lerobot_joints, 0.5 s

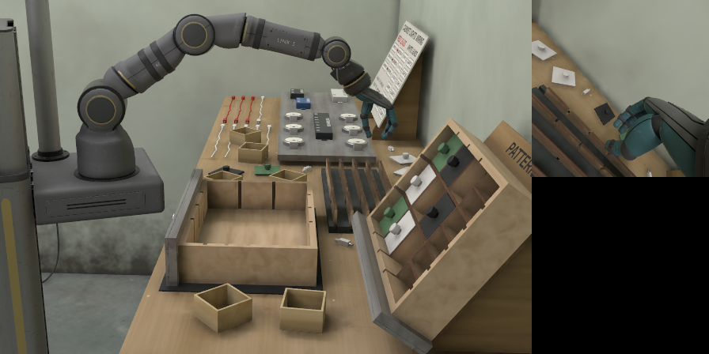R joints 11 46 -10 57 7 41 0, 663 -168 165, -1 0 -100, 94 -34 -1, 22, tips 12 22 104, 18 57 105, 3 56 105. Torso joints 530. Base. Camera -85 -1601 593, 30 90 -32, 95 -31 1
{"j1.pos": 10.8, "j2.pos": 46.3, "j3.pos": -10.3, "j4.pos": 56.7, "j5.pos": 7.4, "j6.pos": 41.1, "j7.pos": 0.2, "grip.pos": 27, "thumb_x.pos": 12.3, "thumb_y.pos": 22.3, "thumb_z.pos": 104.2, "index_x.pos": 17.5, "index_y.pos": 56.7, "index_z.pos": 105.0, "middle_x.pos": 3.4, "middle_y.pos": 56.4, "middle_z.pos": 105.3, "t1.pos": 530.0, "forward.pos": 0.0, "left.pos": 0.0, "turn_left.pos": 0.0}

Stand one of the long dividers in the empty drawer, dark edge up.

{"j1.pos": 14.3, "j2.pos": 62.7, "j3.pos": -9.4, "j4.pos": 36.6, "j5.pos": 8.4, "j6.pos": 44.2, "j7.pos": 0.0, "grip.pos": 27, "thumb_x.pos": 12.3, "thumb_y.pos": 21.9, "thumb_z.pos": 104.2, "index_x.pos": 17.7, "index_y.pos": 57.0, "index_z.pos": 104.7, "middle_x.pos": 3.5, "middle_y.pos": 56.4, "middle_z.pos": 105.5, "t1.pos": 530.0, "forward.pos": 0.0, "left.pos": 0.0, "turn_left.pos": 0.0}
